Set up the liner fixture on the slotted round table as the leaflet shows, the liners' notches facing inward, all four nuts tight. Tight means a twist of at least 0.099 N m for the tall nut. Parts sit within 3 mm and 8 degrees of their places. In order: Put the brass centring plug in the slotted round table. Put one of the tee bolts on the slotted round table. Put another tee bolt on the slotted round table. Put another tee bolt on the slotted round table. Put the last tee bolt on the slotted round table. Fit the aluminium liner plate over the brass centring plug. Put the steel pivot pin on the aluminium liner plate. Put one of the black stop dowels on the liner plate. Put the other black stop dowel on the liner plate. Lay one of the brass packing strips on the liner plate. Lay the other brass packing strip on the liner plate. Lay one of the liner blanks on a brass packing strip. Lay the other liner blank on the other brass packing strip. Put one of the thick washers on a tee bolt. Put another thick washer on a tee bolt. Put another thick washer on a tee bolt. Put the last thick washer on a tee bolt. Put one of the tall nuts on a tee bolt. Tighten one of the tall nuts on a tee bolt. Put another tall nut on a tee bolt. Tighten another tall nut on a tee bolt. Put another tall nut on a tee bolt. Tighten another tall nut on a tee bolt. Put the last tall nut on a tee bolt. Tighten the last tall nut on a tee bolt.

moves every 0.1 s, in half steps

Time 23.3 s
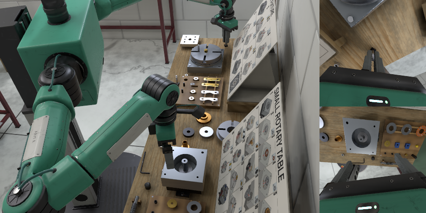C542 R482678400500600500504500400110e413642341 L554720602500600500447500585007e469652637

L497480501
L491460496500504500500
L466444483500516500500e487472516
L442436469500528500500
L425434461500534500500
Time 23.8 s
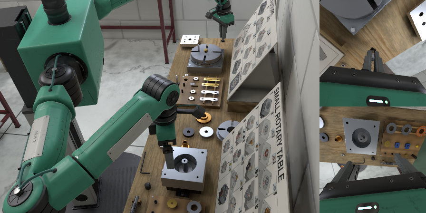C542 R482679400500600500504500400110e413642341 L550712600500600500454500589007e465647641

L422442458500534500500
L431456464499530502500
L444472469499524502500
L460500481499514502500
L475524492
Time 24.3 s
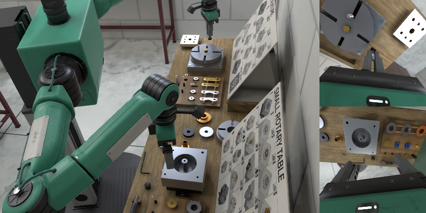C542 R482678400500600500504500400110e413642341 L533701590500600501479500598007e458644646

L488532497499502502500
L494524498500502500500
L496512498
hold
L497498501
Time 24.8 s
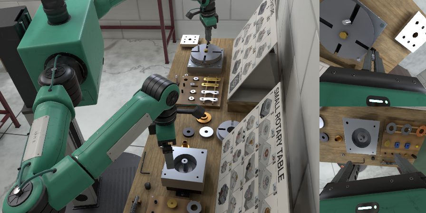C542 R482678400500600500504500400110e413642341 L531707589500600500480499598007e458646646

hold
hold
L497500497
L494500493
hold
L497498497
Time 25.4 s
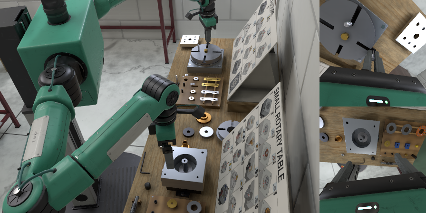C542 R482678400500600500504500400110e413642341 L531707588500600500480499598007e458646646

L498500499
L498502499
L497502501
hold
L497500501
L498502499
hold
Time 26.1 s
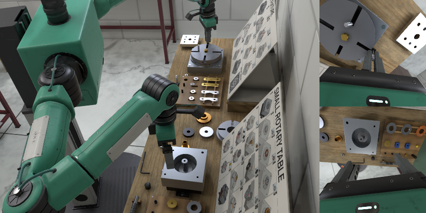C542 R482678400500600500504500400110e413642341 L531707588500600500480500598007e458646646

L498504499
hold
L498504499
L499504497
L497502497
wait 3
L497500492
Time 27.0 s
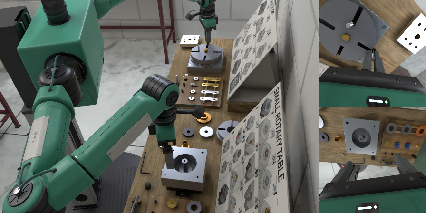C542 R482678400500600500504500400110e413642341 L531707587500600501480499598007e459646646

L494500484
L492500473
L492500468e516494487
L490500467
L490500472
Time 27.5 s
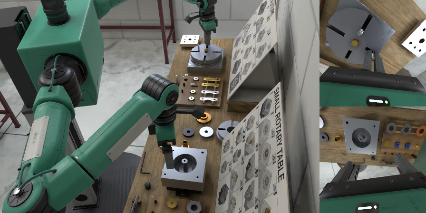C542 R482678400500600500504500400110e413643341 L529707582500600501480499598007e461646644

L492500479
L495500487
L495500491
L496500494
hold
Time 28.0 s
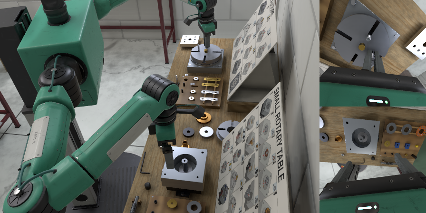C542 R482678400500600500504500400110e413643341 L528707577500600501480499598007e463646643

hold
L497498501500500500500
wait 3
L497498501500500500514
L498498499500500500512
hold
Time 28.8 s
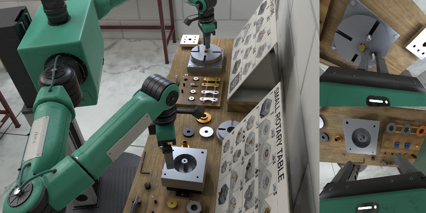C542 R482678400500600500504500400110e413643341 L528707577500600501480499598019e463646643

hold
L499494502
L499480502498500499500
L498462504
L498450504
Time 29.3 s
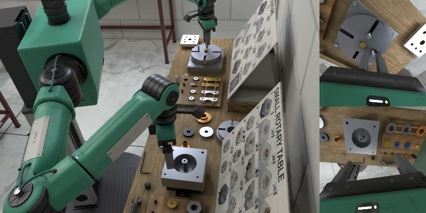C542 R482678400500600500504500400110e413643341 L528703577500600500480500598019e462644643

L508450512500500500509
L528466531
L548484551500498500500
L561500565500496500500
L567510572500494500500
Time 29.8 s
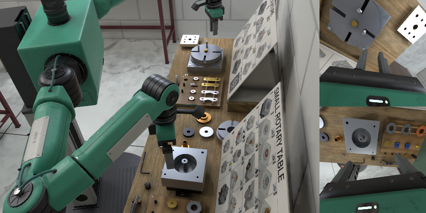C542 R482678400500600500504500400110e413643341 L539697589499600500478500598028e463642643

L570514576
L576514572501496498500
L582516557501496498500
L588518538500494500500
L592520513
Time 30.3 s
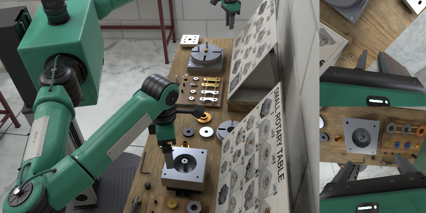C542 R482678401500600500504500400110e413643341 L561701604499600499474501597028e471645635

L593522492501496498500
L589522479502496496500
L579522477502496496500
L564524482
L545524487501498498500
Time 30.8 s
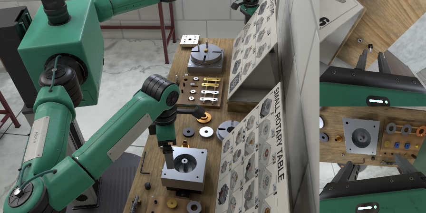C542 R482679400500600500504500400110e413643341 L582708601499600499471501596028e488648611

L523520492
L508514497
hold
hold
L497498501
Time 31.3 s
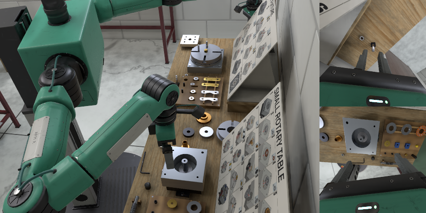C542 R482678400500600500504500400110e413643341 L585710600500600499471501596028e491649604

hold
hold
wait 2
L495498502
hold
L495498502
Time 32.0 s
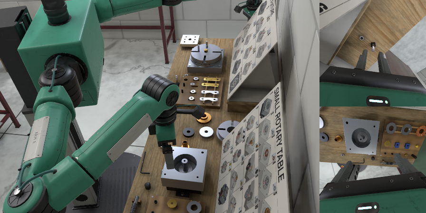C542 R482679400500600500504500400110e413643341 L585710600500600500471500596028e491649604

hold
hold
L496512500
L496528500
L497538501
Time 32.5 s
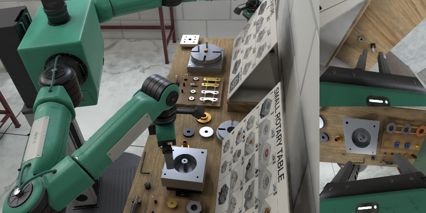C542 R482679400500600500504500400110e413643341 L584714600500600500471500596028e491651604

L499538502
L497532503
L494520504
hold
L497500503
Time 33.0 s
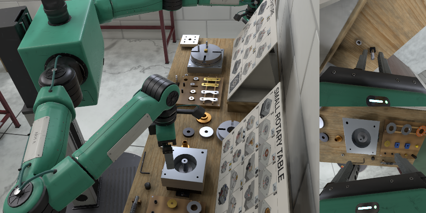C542 R482679400500600500504500400110e413643341 L584721600500600499471500596028e492655603

L497498501
L497498501500500500472
L496498500
hold
hold
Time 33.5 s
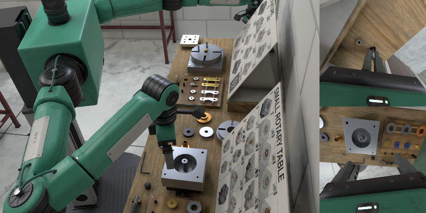C542 R482679400500600500504500400110e413643341 L585721600500600500471500596007e492655602

hold
hold
L495482502
L488464503500498500500
L466450509500488500500
L441444516500480500500
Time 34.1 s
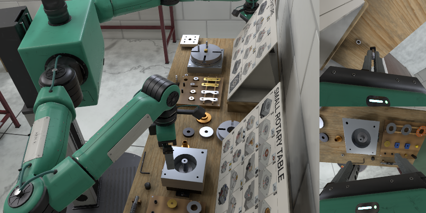C542 R482679400500600500504500400110e413643341 L580713601500600500465500594007e489651610

L420450524498472499500e444468606
L409462524497468501500e439474598
L407472515499468502500
L412478497499468502500
L427480462499466502500
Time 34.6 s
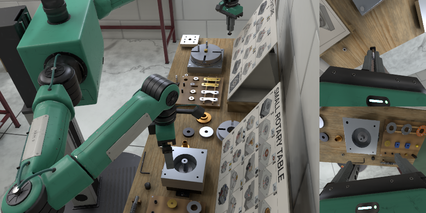C542 R482679401500600500504500400110e413642341 L558705603501600500440500580007e471645635

L446478429497466501500
L461478409499468502500
L470480402499466502500
L475484400500466500500
L477488401498468499500
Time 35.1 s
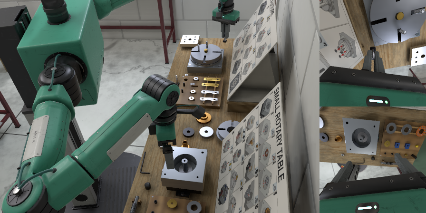C542 R482679400500600500504500400110e413642341 L550700579500600500418500558007e473644633

L479494413498474499500e529496469
L479504428500480500500e525498472
L485520454e518506477
L493532482497496501500
L496530498
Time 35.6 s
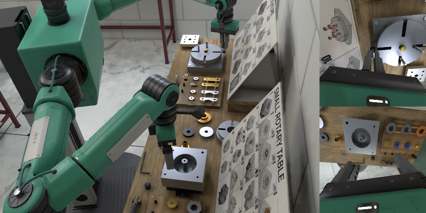C542 R482679400500600500504500400110e413643341 L547704565500600500412500547007e477645628

L498520506
L498510504
hold
hold
hold
L494498504
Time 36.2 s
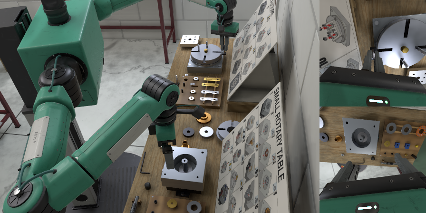C542 R482679400500600500504500400110e413643341 L547707565500600499412500547007e477646628

L489498504
L489498504
hold
L495500502
L495502502
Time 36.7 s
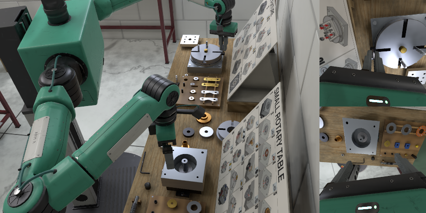C542 R482679400500600500504500400110e413643341 L546707566500600499412501547007e476646629

hold
L495502502
L495504502
L495504502
L495504502
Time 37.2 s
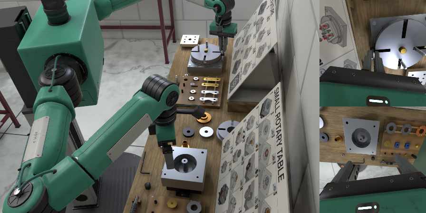C542 R482678400500600500504500400110e413643341 L545708566500600499412500547007e476647629

L497504503
L497504503
L494504504
L494502504
L494500504
L494498504
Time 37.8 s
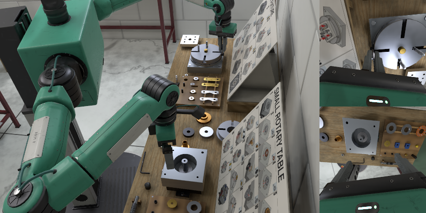C542 R482679400500600500504500400110e413643341 L545708566500600499412500547007e476647630

hold
hold
hold
L493498501
L483498504
L473498506
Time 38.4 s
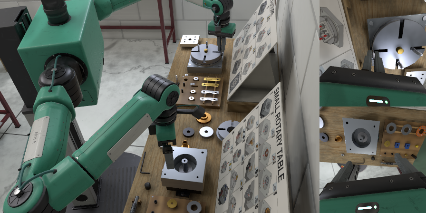C542 R482679400500600500504500400110e413643341 L543708566500600499412500547007e475647631

L468498508
L467500510
L472500510
L478500506
L485500504
